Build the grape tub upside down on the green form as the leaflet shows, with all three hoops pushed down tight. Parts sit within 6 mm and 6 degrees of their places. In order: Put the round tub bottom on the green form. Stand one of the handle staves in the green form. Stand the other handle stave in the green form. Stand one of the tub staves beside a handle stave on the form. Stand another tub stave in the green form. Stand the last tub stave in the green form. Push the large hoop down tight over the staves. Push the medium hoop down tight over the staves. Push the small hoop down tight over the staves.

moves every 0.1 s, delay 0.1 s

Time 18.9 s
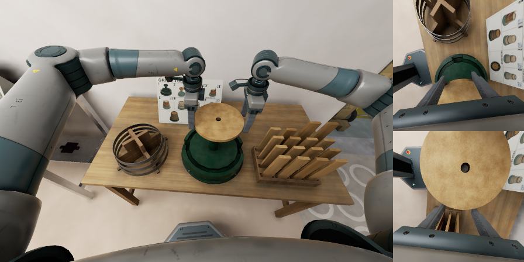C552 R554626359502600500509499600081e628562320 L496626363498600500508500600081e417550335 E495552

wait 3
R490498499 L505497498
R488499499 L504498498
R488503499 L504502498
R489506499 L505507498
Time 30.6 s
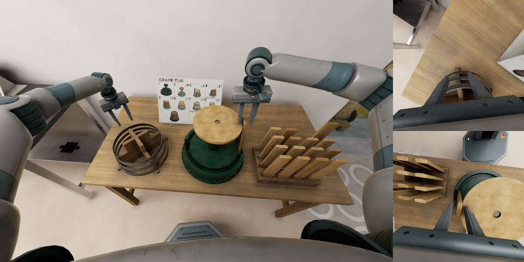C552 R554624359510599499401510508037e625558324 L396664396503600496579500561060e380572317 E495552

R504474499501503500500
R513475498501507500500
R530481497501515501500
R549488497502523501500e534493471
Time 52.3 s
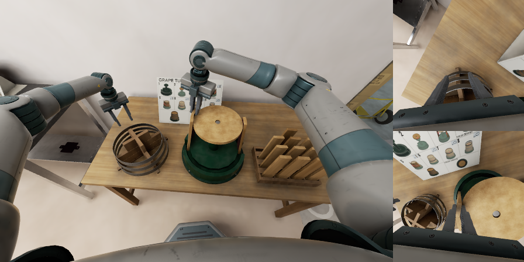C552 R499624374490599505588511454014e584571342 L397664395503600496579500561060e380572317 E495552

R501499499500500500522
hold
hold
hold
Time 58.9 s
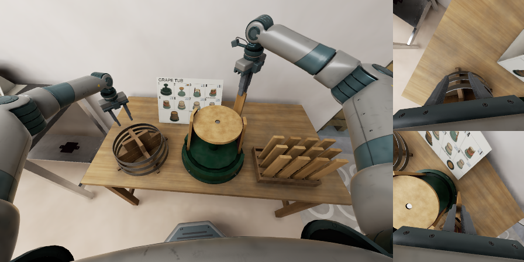C552 R553613397503600503584495553014e609560334 L396664395503600496579500561060e380571317 E495552

R418499524503553505500
R417500510502553506500
R416500496501553506500
R420500483500551506500
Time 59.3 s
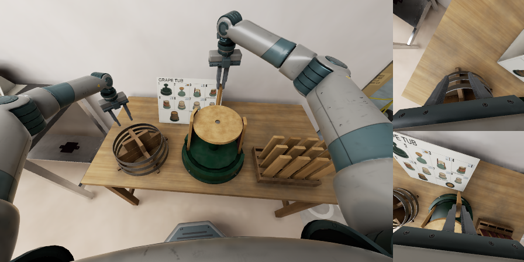C552 R528613407501600505600499498014e586559343 L396664395503600496579500561060e380571317 E495552

R429499474499547506500e454509506
R445501467499542505500e469511503
R466504462499537504500e489513500
R485506462499530503500
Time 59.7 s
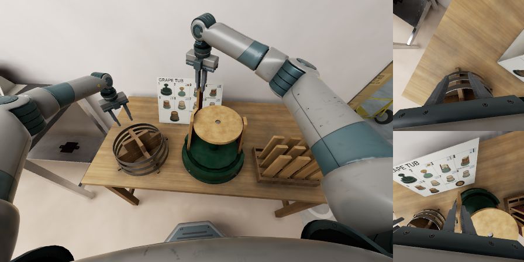C552 R504613401498600505585504447014e571562345 L397664395503600496579500561060e380571317 E495552

R499507468499522503500
R505505476498514502500
R505503486
hold
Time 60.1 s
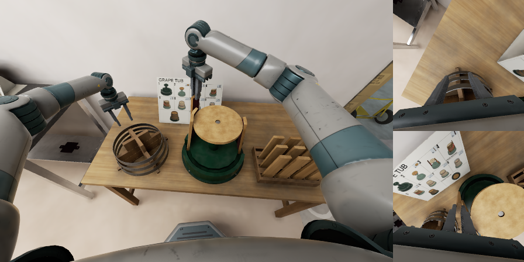C552 R500615391496600505567506426014e574567344 L397664395503600496579500561060e380571317 E495552

R501500496500501500500
R501499498
hold
hold
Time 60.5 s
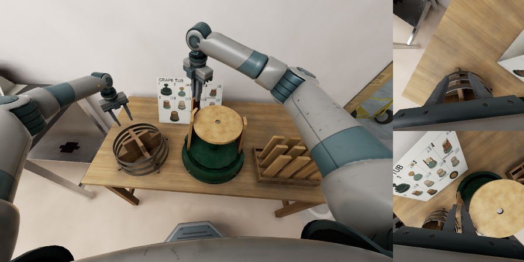C552 R501616389496600504565506424014e575568344 L397664395503600496579500561060e380571317 E495552

hold
hold
R503499499
hold
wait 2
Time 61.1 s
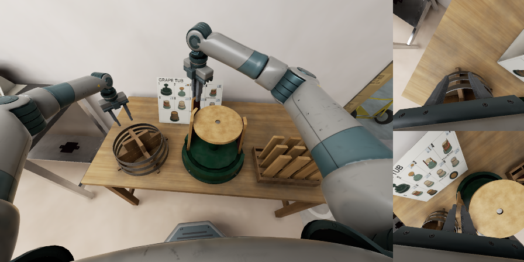C552 R501616389496600505565506424014e575568344 L397664395503600496579500561060e380571317 E495552

hold
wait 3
R505499495
R509499491
R511502489
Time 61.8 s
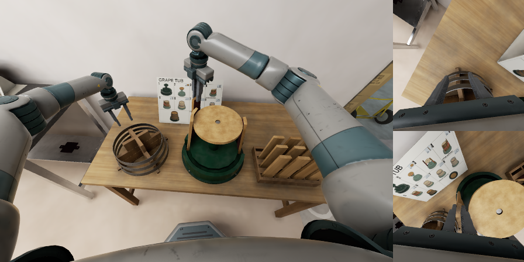C552 R502616389497600505565506424014e576568344 L397664395503600496579500561060e380571317 E495552

R511505489
R508509491
R506512492501500501500
R505512493
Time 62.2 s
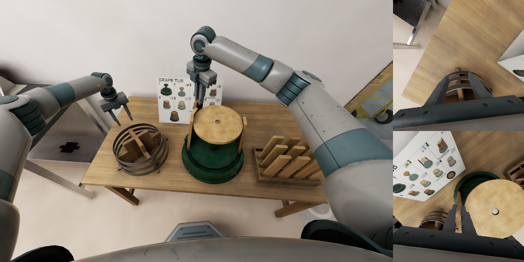C552 R504618386496600505565506424014e579570343 L396664395503600496579500561060e380571317 E495552

R504511492502500502500
R504508492
R503505493502500502500
R503503495
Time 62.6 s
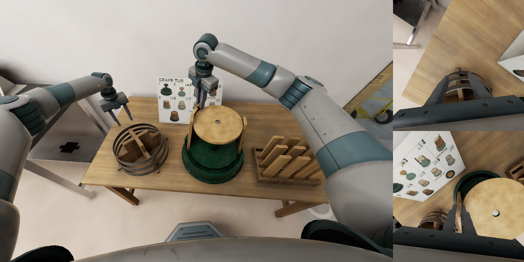C552 R505622384495600507565509424014e583573341 L396664395503600496579500561060e380571317 E495552

hold
hold
hold
R501499498500500500522
hold
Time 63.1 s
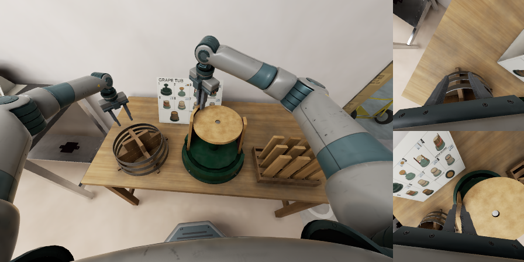C552 R506623383494600508564510424014e584575341 L396664395503600496579500561060e380571317 E495552

hold
hold
R501497499
R502487498
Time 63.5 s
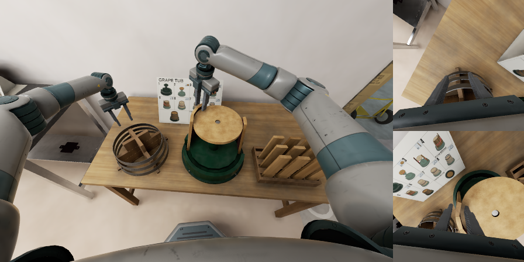C552 R506623383494600508564510424036e584575341 L396664395503600496579500561060e380571317 E495552

R505476496500501500500e501485503
R516473492500504500500e515475501
R530479486499507500500e529478496
R551488478498513500500e549486487
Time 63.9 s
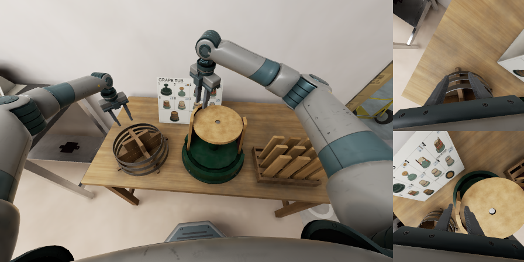C552 R507618382494600508564510423036e586571341 L397664395503600496579500561060e380571317 E495552

R569495471497517500500
R581499467496520500500
R587501464496522500500
R589502463496522499500
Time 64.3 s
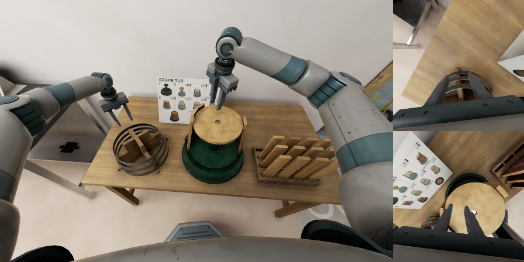C552 R525615375495600507550508414036e604568335 L397664395503600496579500561060e380572317 E495552

R589503463496523499500
R589506463496523499500
R589510463496523498500
R588517463496522498500e563495437
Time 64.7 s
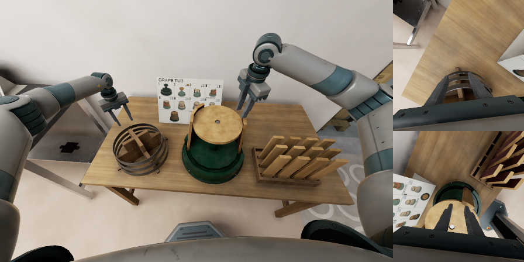C552 R553616364497600504528505404036e627569320 L396664395503600496579500561060e380572317 E495552

R585522464497522498500
R578525467497520498500
R567527470498517498500
R549532478498513499500
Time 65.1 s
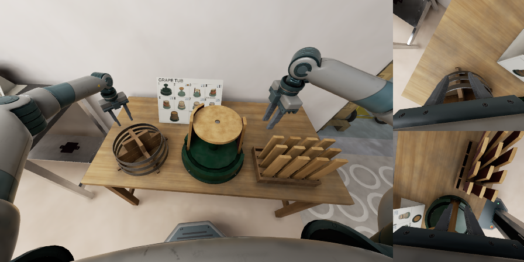C552 R580622353499600501504502400036e647567299 L396664396503600496579500561060e380572317 E495552

R531536485499508499500
R516534492
R507528496
R503518498
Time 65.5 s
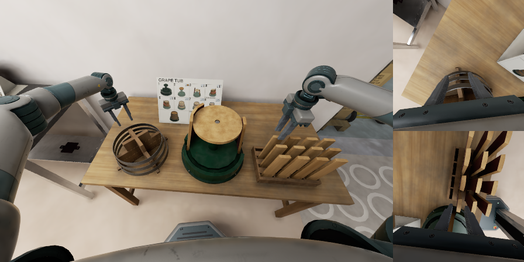C552 R593633348500600500493500400036e653568288 L396664396503600496579500561060e380572318 E495552

R500509498
hold
hold
hold
